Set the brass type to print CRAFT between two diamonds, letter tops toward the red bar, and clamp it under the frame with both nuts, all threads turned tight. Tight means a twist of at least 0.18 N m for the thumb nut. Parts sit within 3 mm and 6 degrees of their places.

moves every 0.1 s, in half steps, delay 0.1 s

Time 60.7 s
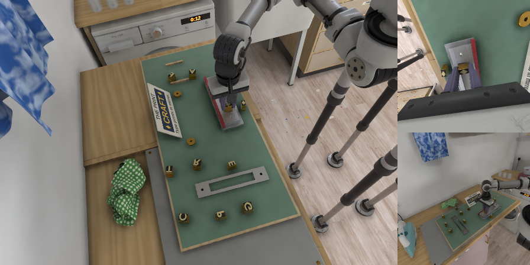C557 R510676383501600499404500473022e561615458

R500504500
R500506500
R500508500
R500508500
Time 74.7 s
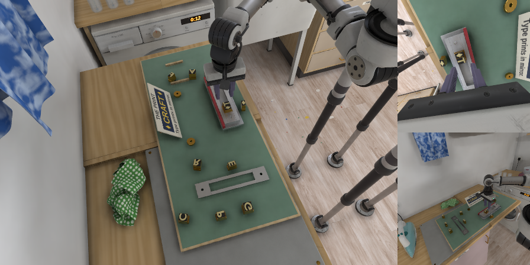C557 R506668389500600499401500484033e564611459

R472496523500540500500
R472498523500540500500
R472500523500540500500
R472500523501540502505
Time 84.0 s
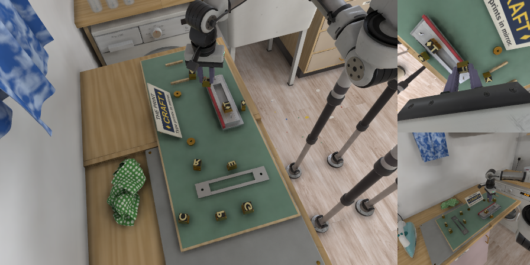C557 R494665402500600499401500511022e565610458

R522500484499462498500
R524500483499462498500
R531500479500468500500
R537504474500476500500
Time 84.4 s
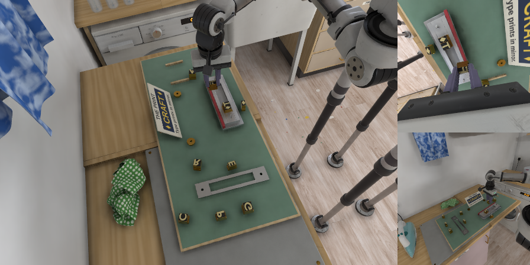C557 R499665398500600499401500484022e566611459

R537518474500486500500
R532532478
R521540488
R508538497
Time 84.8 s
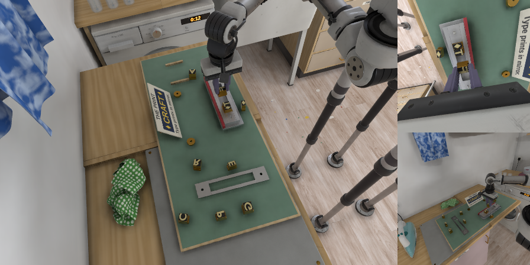C557 R506669393500600499404500472022e567613460

R499530503
R498520501
R497510499
hold
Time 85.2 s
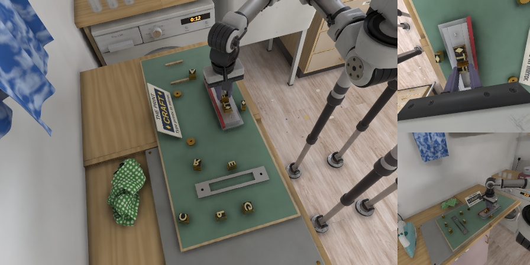C557 R507675393500600499404500472022e567616460

hold
hold
R502502499
R504504499500502500500
R502506499
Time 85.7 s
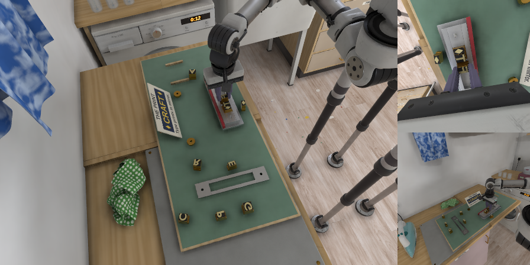C557 R507676393500600499404500472022e567616460

R502504499
hold
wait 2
R501502502
hold
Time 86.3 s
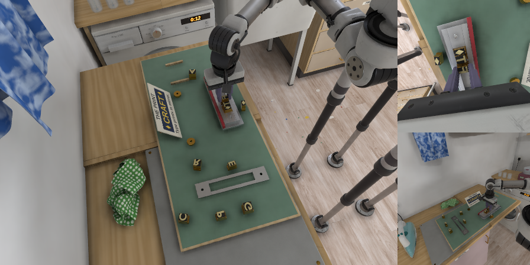C557 R507677393500600499404500473022e567616460

R501504502
R500506500
R502508499
R501510497
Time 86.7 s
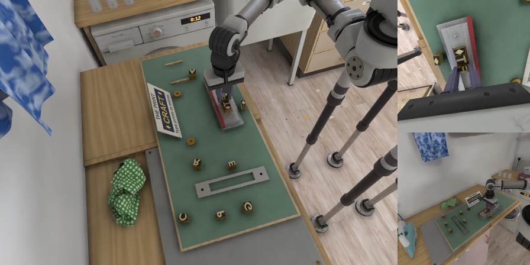C557 R507678393500600499404500473022e567617461

R501508497
R501506497
hold
hold
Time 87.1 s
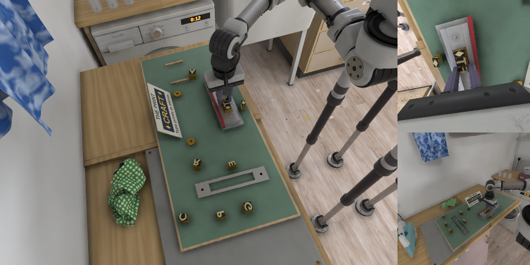C557 R507679392500600499404500473022e567618461

hold
R501500497
R501502496
R502502495
hold
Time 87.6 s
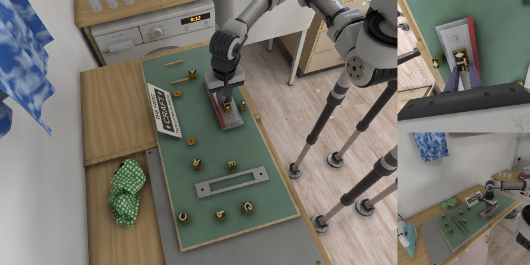C557 R507680392500600499404500473022e567618460

hold
R501502497
hold
hold
R501502496500500500514
R501502496500500500510
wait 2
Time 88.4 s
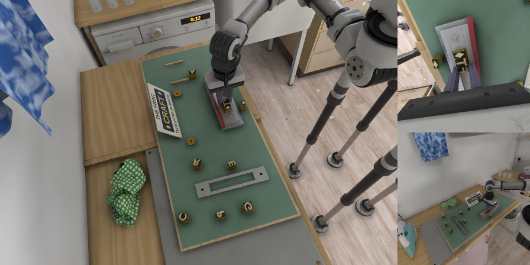C557 R507680392500600500404500473022e566617460

hold
hold
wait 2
R500486500
R500472500
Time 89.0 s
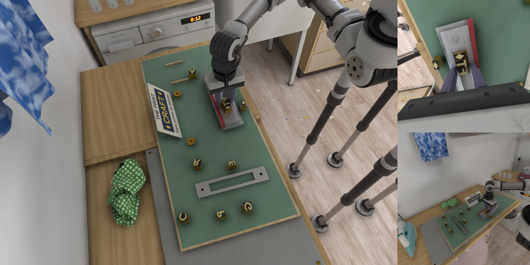C557 R507680391500600499404500473032e566618460

R500460500500498500500
R498456501500492500500
R492456507500480500500
R485462518500468500505
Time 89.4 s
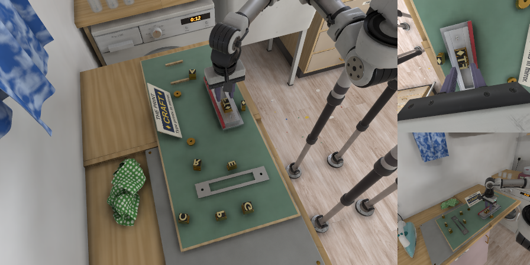C557 R507673391500600499404500471032e567614460

R477476531500464500500
R470488540500462500500
R467498544499462498500
R467502544500462500500
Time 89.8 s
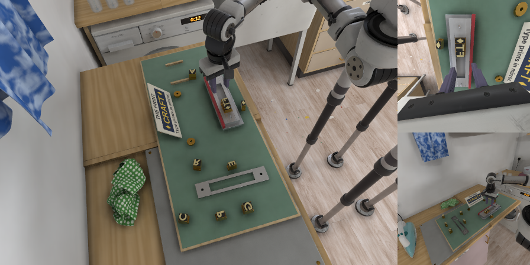C557 R503667397500600499414500449037e568614460

R467502546500462500500
R466502548500462500500
R466502546500462500500
R465502544501462502500
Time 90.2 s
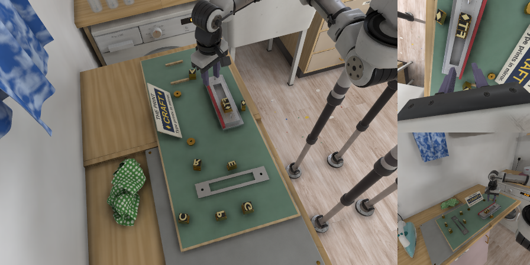C557 R496667407501600499431500428037e568617461

R467500544503460501500
R467500546502460499500
R467502544500462500500
R465504544500462500500
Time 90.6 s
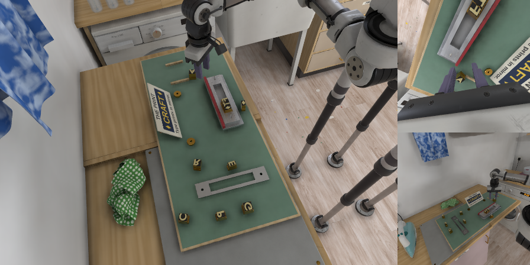C557 R490668416501600499454500411037e567619461

R466504542501462502500
R467506539501462502500
R475514532500462500500
R481524524500464500500
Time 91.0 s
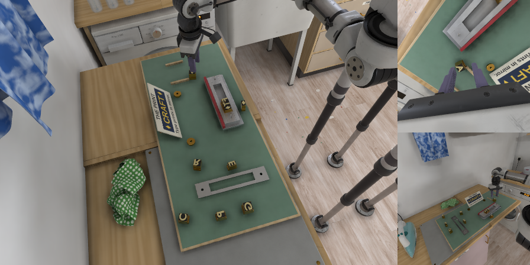C557 R483669425501600499479499402037e565621460

R488536515501472502500
R494544506501484502500
R497546503
R498542501500498500500
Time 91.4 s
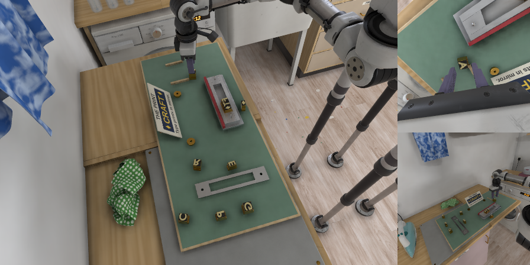C557 R480675428501600499499499400037e564624460

R498532501
R498520501
R499510503
hold
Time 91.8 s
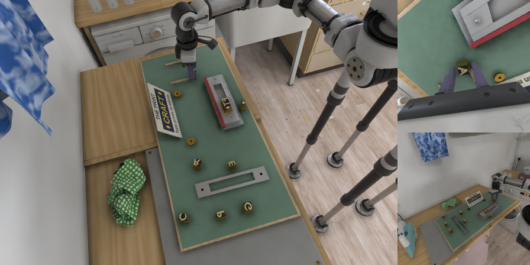C557 R480682428501600499500499400037e564628460

R500500500
hold
R500500500502500499496
R500500500
R500500500500500500500
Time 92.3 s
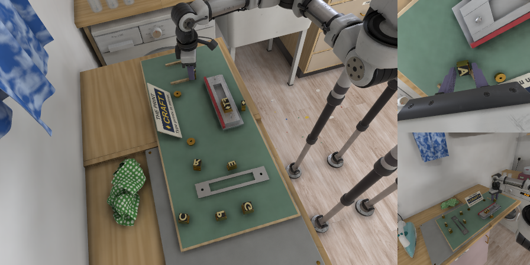C557 R480683429501600500500500400037e564628460

hold
R500500500500500500496
hold
R500500500500500500496
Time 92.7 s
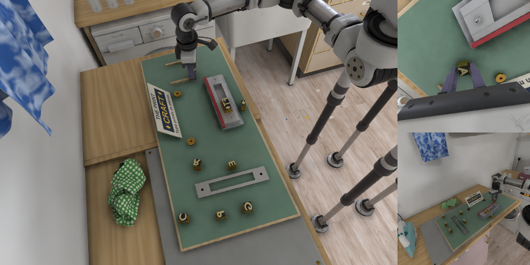C557 R480683429501600500500500400030e564628460

hold
R500500500500500500496
hold
R500500500500500500496
